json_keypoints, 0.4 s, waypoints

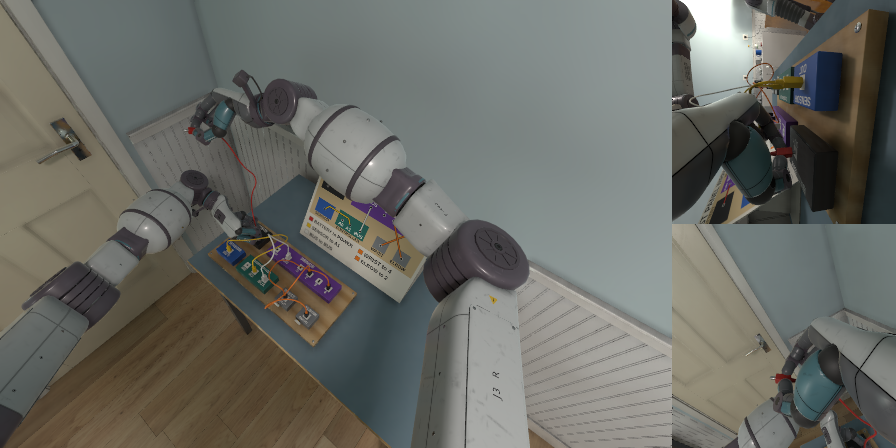R 751 282 470, -46 71 -53, 84 54 -1, 0, tips 25 43 133, 27 70 136, 9 56 79. L 792 209 62, 37 -71 -60, 84 53 -11, 0, tips 21 -44 132, 27 -68 135, 9 -56 80. Base. Camera 233 -125 910, 60 9 -80, 18 -98 3
{"right": {"points": [805.9, 196.8, 534.0, 742.3, 276.9, 470.4, 759.2, 287.7, 470.3], "thumb": [24.8, 42.7, 132.8], "index": [27.1, 69.8, 135.6], "middle": [8.8, 56.4, 78.6]}, "left": {"points": [747.5, 293.9, 134.1, 800.3, 214.0, 61.1, 783.4, 203.4, 63.2], "thumb": [21.2, -43.6, 131.6], "index": [27.5, -68.4, 134.6], "middle": [8.6, -55.7, 79.6]}, "base": [0.0, 0.0, 0.000]}

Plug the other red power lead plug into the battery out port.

{"right": {"points": [807.2, 197.1, 533.6, 743.6, 277.2, 470.1, 760.5, 288.0, 469.9], "thumb": [26.0, 51.0, 129.2], "index": [28.5, 61.5, 130.8], "middle": [8.8, 56.4, 78.7]}, "left": {"points": [747.7, 294.9, 122.6, 800.5, 215.2, 49.4, 783.6, 204.7, 51.5], "thumb": [27.0, -61.6, 122.7], "index": [31.1, -51.7, 124.1], "middle": [8.5, -55.7, 79.6]}, "base": [0.1, 0.2, 0.000]}
